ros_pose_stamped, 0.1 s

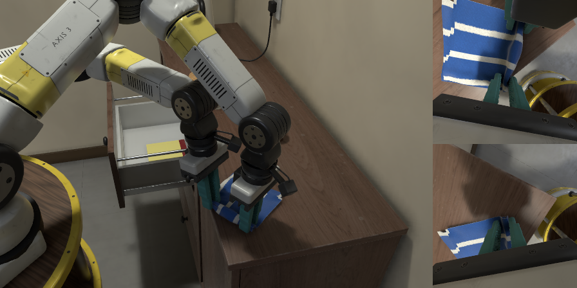R 441 -459 241, 0 7 -100, -99 12 1, 19. L 456 -351 240, 0 -14 -99, -99 13 -1, 18. Camera -87 -698 884, 68 42 -60, 52 -85 0
right_pose: {position: {x: 0.4409, y: -0.4586, z: 0.2408}, orientation: {x: -0.662, y: 0.749, z: 0.025, w: 0.023}}
right_gripper: {position: 0.0187}
left_pose: {position: {x: 0.4563, y: -0.3510, z: 0.2401}, orientation: {x: 0.657, y: -0.751, z: 0.050, w: 0.047}}
left_gripper: {position: 0.0182}

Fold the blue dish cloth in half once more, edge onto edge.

right_pose: {position: {x: 0.4446, y: -0.4588, z: 0.2389}, orientation: {x: -0.662, y: 0.749, z: 0.027, w: 0.023}}
right_gripper: {position: 0.0175}
left_pose: {position: {x: 0.4600, y: -0.3510, z: 0.2362}, orientation: {x: 0.657, y: -0.750, z: 0.048, w: 0.051}}
left_gripper: {position: 0.0156}
